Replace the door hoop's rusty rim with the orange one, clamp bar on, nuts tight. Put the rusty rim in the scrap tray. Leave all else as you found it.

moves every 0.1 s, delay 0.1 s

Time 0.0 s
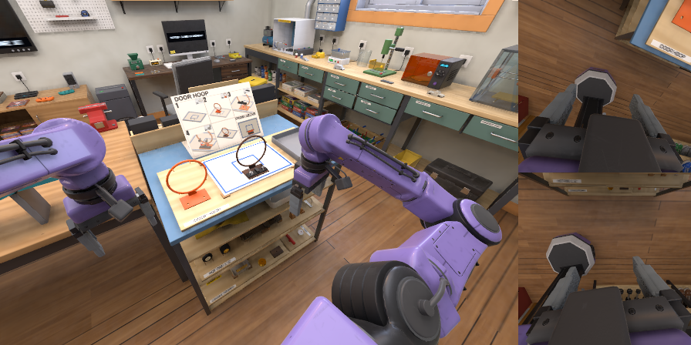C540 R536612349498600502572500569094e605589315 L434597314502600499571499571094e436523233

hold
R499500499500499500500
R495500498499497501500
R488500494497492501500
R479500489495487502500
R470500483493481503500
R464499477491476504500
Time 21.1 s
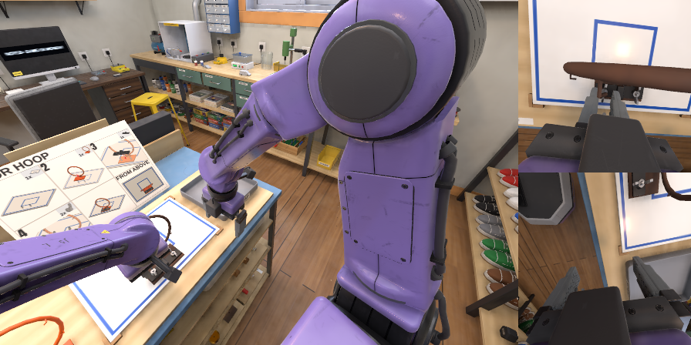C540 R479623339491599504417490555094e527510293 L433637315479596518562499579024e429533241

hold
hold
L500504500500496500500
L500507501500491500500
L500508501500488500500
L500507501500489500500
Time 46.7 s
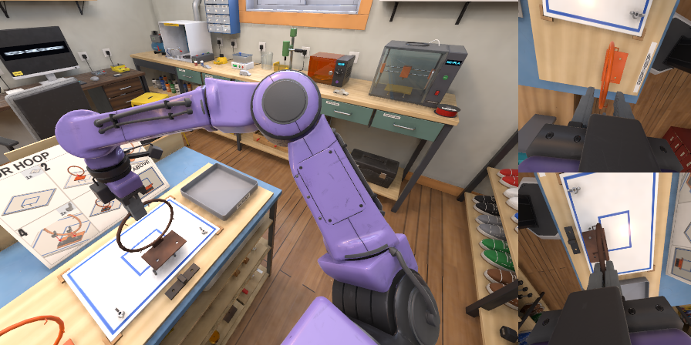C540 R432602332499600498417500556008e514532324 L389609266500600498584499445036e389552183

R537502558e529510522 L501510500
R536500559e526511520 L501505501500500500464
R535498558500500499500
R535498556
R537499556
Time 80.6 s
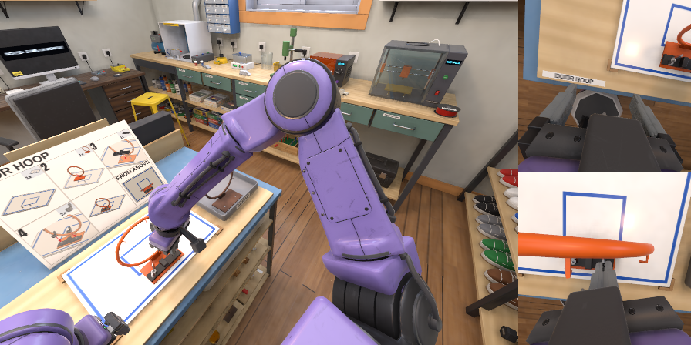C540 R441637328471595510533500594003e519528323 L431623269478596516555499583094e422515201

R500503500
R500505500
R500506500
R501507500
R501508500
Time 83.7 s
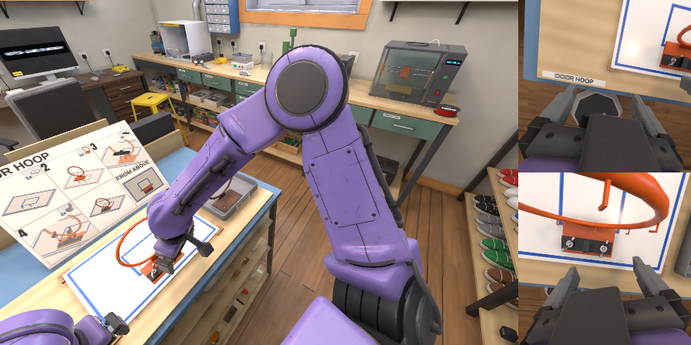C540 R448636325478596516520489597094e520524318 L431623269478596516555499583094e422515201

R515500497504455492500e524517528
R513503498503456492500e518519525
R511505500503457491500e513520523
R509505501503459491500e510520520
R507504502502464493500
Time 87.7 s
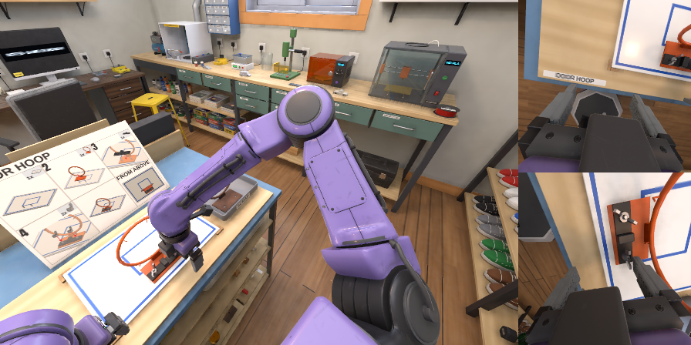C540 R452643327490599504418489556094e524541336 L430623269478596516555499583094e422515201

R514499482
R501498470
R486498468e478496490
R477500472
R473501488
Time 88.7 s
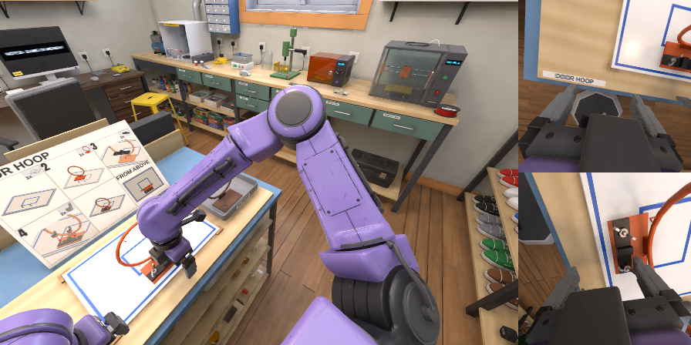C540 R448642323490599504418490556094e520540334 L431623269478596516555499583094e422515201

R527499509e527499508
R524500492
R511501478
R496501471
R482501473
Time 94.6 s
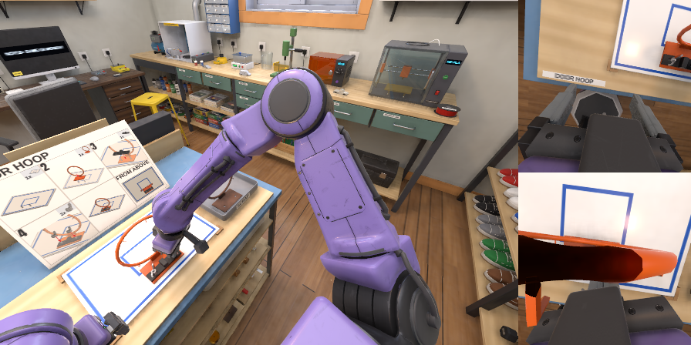C540 R440642328470595508528500596005e518531325 L430623269478596516555499583094e422515201

R500500500500519500500
R501500500500521500500
R501500500500521500500
R501500500500521500500
R501500500500522500500e486494480
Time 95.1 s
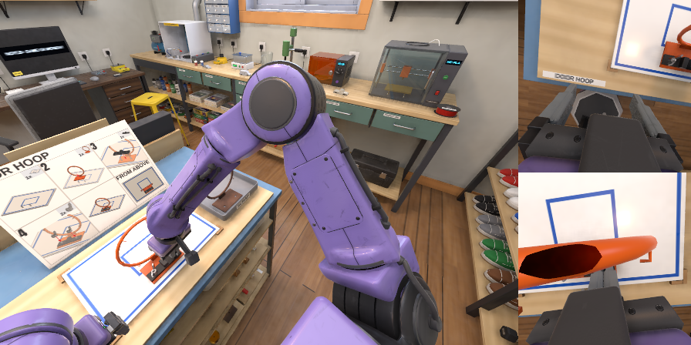C540 R440642328473595517553500585005e512527317 L431623269478596516555499583094e422515201

R501500500500522500500
R501500500500522500500
R501500500499522500500
R501500500500522500500
R501500500500522500500
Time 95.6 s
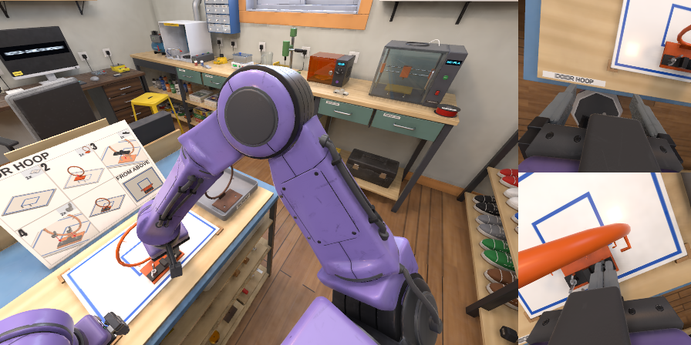C540 R440642328479595524577501563006e506525308 L431623269478596516555499583094e422515201

R501500500500522500500
R501500500499522501500
R501500500498523502500
R501500500498521504500
R501500500498515503500
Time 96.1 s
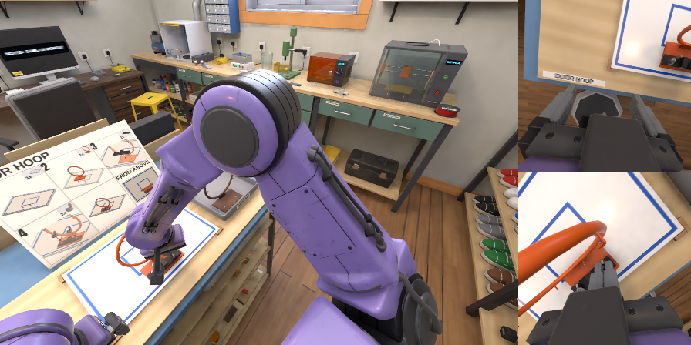C540 R440642329487595528593502536006e501525300 L431623269478596516555499583094e422515201

R501500500499509502500
hold
hold
hold
R501499500500502501515
R501497500500502501513
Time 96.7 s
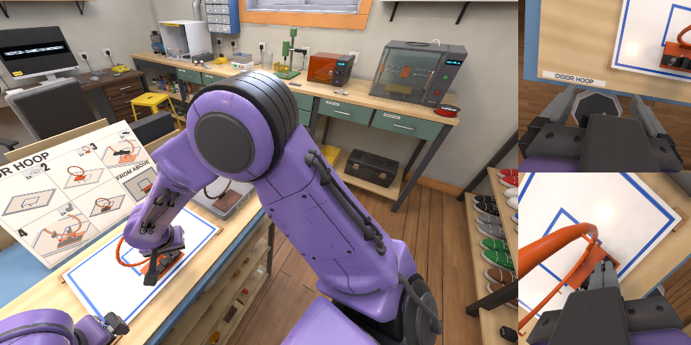C540 R440642329487595528596504528006e500525299 L431623269478596516555499583094e422515201

R503491498
R506485498500500500500
R514482500501494499500
R523481504501487498540
R537480510501478497540e544481519
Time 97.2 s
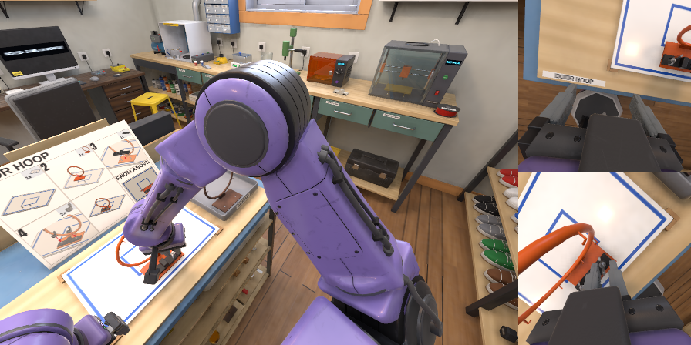C540 R442638328487595529596505529019e504522298 L431623269478596516555499583094e422515201

R548479514501472496540e560482527
R555479516501468497540e574485532
R556480516501467499533e583493533
R548483514500471500500e579501530
R538488512500476499500e567509525
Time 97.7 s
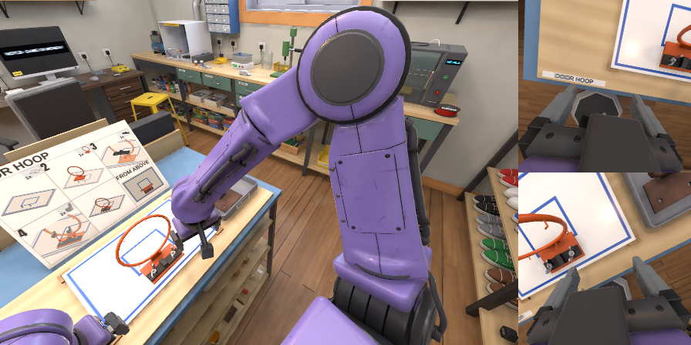C540 R462629334479595523576501565094e530514309 L431623269478596516555499583094e422515201

R526492509500483499500e550511518
R517494506500488499500
R510496503
hold
hold
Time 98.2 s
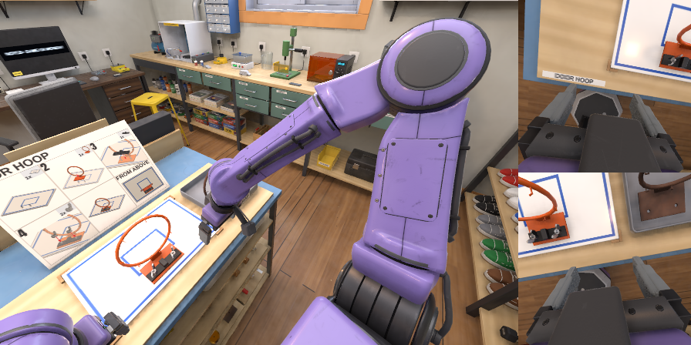C540 R474624337473595517556501583094e552518317 L430623269478596516555499583094e422515201

hold
hold
hold
hold
hold
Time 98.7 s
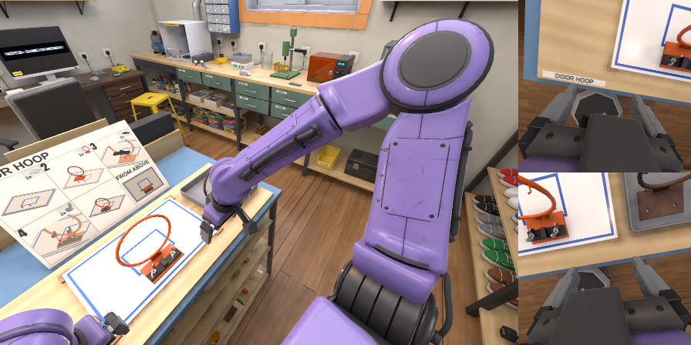C540 R474624338474595517556501583094e553518317 L431623269478596516555499583094e422515201

hold
hold
hold
hold
hold
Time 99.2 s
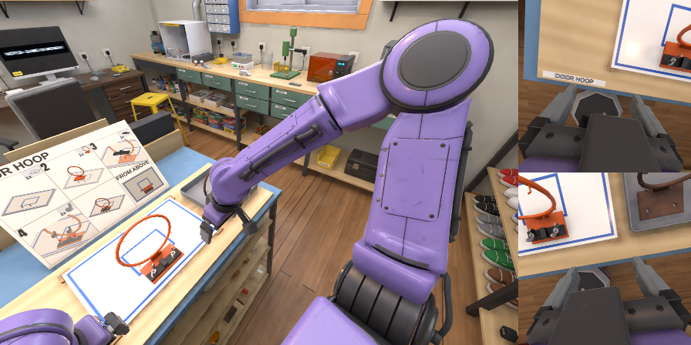C540 R474624338474595517557501582094e553518317 L431623269478596516555499583094e422515201

done
